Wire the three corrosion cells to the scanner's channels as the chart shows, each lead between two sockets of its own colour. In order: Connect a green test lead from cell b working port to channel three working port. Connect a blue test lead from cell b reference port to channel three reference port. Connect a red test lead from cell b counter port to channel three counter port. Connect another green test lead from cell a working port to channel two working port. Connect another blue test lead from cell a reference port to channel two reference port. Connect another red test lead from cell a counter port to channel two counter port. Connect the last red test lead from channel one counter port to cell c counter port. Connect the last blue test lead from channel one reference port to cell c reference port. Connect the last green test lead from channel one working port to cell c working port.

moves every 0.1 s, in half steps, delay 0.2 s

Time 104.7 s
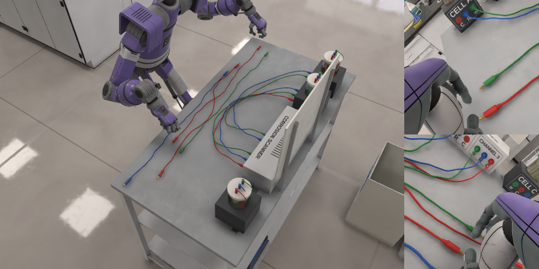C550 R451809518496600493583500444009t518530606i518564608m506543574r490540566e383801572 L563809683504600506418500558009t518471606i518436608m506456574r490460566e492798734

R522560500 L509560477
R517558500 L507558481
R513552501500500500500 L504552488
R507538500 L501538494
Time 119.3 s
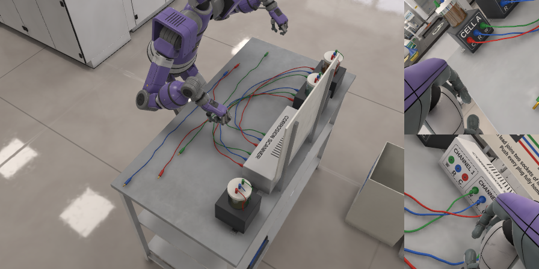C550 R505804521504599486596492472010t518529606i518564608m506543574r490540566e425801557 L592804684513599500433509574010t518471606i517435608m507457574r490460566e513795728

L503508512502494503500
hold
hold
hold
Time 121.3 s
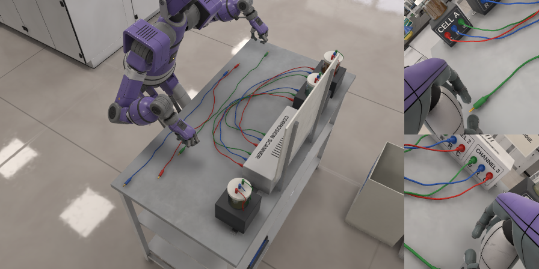C550 R470809497497600493590500456010t518529606i518564608m506543574r490540566e396802538 L562809670505600506424500565010t518471606i517435608m507457574r490460566e483795707

B488464500
B488465500
B488465500
B489467500
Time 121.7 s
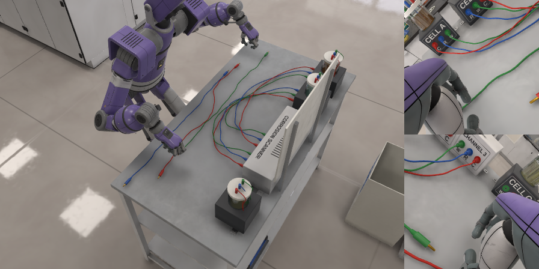C550 R456809487497600493590500456010t518529606i518564608m506543574r490540566e382802527 L549809660505600506424500565010t518471606i517435608m507457574r490460566e470795697

B490471500
B492475500
B493478500
B494481500
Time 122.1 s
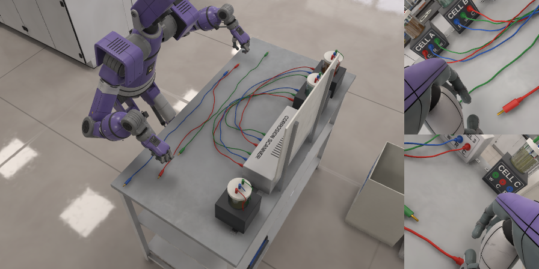C550 R445809478497600493590500456010t518529606i518564608m506543574r490540566e371802518 L537809651506600506424500565010t518471606i517435608m507457574r490460566e458795688

B495485500
B496489500
B497493500
hold
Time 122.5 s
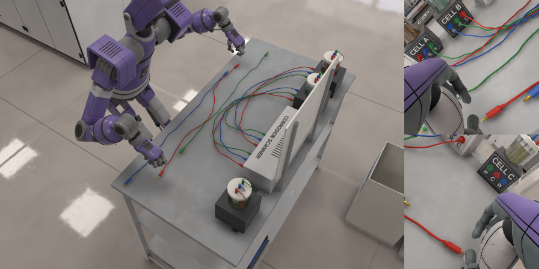C550 R438809473497600493590500456010t518529606i518564608m506543574r490540566e364802513 L531809646505600506424500565010t518471606i517435608m507457574r490460566e451795683

hold
hold
hold
hold
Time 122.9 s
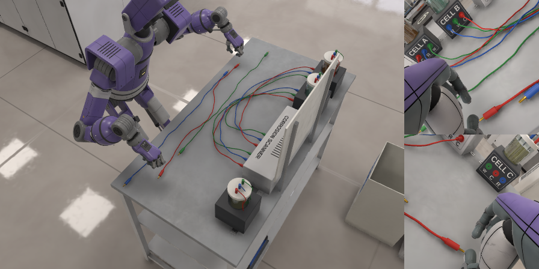C550 R438809473497600493590500456010t518529606i518564608m506543574r490540566e362802512 L530809646505600506424500565010t518471606i517435608m507457574r490460566e449795682

R508518502500498500500 L503516493
R518536502 L505536487
R523550501500496500500 L505552482
R524560503500494500500 L505560479500498500500
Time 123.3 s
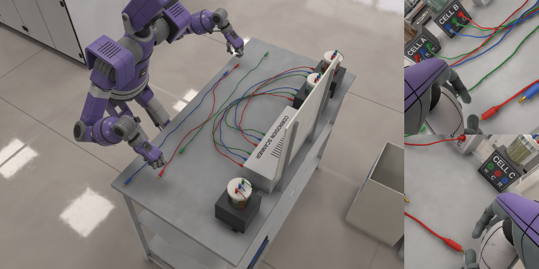C550 R439811473497600493590500457010t518529606i518564608m506543574r490540566e362802513 L531811645505600506424500565010t518471606i517435608m507457574r490460566e449795681

R519560504 L506558484
R516554501 L504554488
R508540502 L501540494
R504526502 L501526497
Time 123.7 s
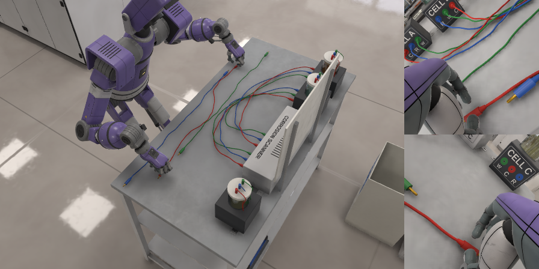C550 R443823473497600493591500459010t518529606i518564608m506543574r490540566e363805516 L532823641505600506423500564010t518471606i517435608m507457574r490460566e447798678

R501514502
L499506498
Rt500500501 Li500500501
Ri500501502 Lt500500501
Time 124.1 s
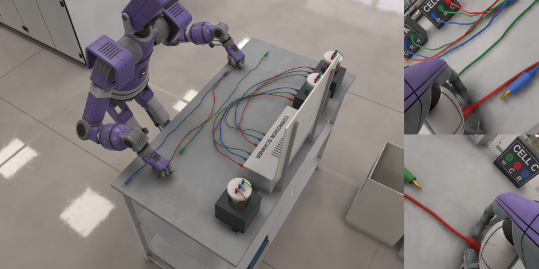C550 R444828473497600493591500459009t518529606i518564606m506543574r490540566e363806519 L532827640506600506423501564009t517471606i518436607m507457574r490460566e445800676

Rt500502501i500499502 Lt500498501i500501502
R500506500t500505500i500496501 Lt500495500i500504501
Rt500505500 Lt500495500
R498504501i500496501 L498504501i500504501
R498502501i500496501 L498502501i500504501
R498500501t500501500i500496501 L498498501t500499500i500504501
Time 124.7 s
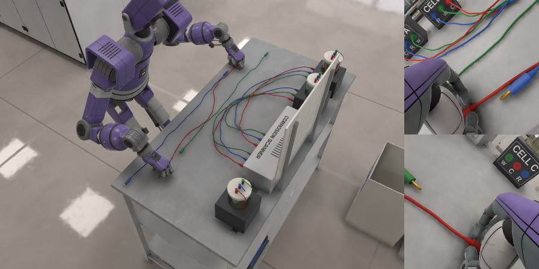C550 R445827473498600493591499459003t518534606i518561607m506543574r490540566e363806519 L532827640506600506423501564003t517467606i518439607m507457574r490460566e445800676

R498496501i500500501 L497494499t500498500i500504500
R501486504t501506496i501494496m500500499r500500499 L497484495t501498498i501503498
R505474507500498500500t502514491i503486491m500500497r500500497 L497470488t502489493i503510493m500500498r500500498
R509462506500494500500t503520487i505481486 L501456477500506500500t503481488i504517488m500500497r500500497
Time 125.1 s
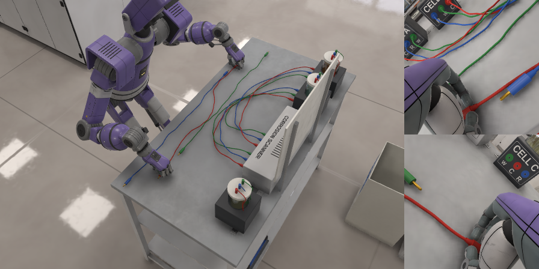C550 R444827474497600493591500459002t517534606i518559608m506543574r490540566e363806519 L532827640505600506423500564001t517466607i518442608m507457574r490460566e445799676

R516454501499488498500t502518489i504482488m500500497r500500497e517494469 L508446466499514498500t503481488i503518488m500500497r500500497e546494507
R527446494499480496500t502519489i504481487m500500497r500500497 L523440453496524498500t503480489i503519488m500500497r500500497
R536438485499474496500i504481488m500500497r500500497 L538436438495530496500i504519487m500500497r500500497
R544434472499468496500i504481487m500500497r500500497 L550436427495536496500m500500497r500500497
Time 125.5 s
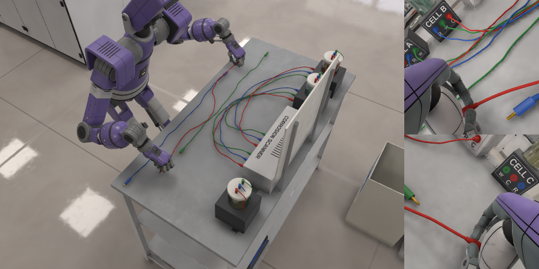C550 R447818475498600492594499465000t518537604i519557607m506543570r490540562e365805514 L533817634506600505428501569000t518463604i519443607m507457571r490460563e450798678

R550434463500464493500m500500497r500501497 L558438422493538497500m500500497r500499497
R556436454499462491500 L565440417493540497500
R555444453500464493500m500500497r500501498e559460438 L566448419495538496500m500500497r500499498e612454477
R552448452500466493500e560462447 L563454426494536495500e601458467
